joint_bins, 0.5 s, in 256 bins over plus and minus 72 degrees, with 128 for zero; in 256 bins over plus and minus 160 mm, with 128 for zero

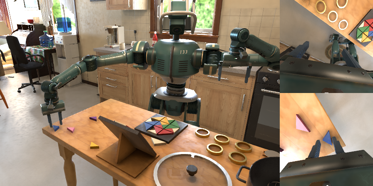R joints 82 58 -96 49 -85 78 -58, 516 -546 33, 0 0 -100, 76 -66 0, 40. L joints 114 84 -75 134 -59 114 -123, 255 318 282, 0 0 -100, 0 -100 0, 110. Torso joints 356. Base. Camera 1318 194 590, -89 -29 -36, -31 95 -1

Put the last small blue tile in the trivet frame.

126 127 128 127 128 126 128 92 128 128 128 128 128 128 128 255 128 128 128 128
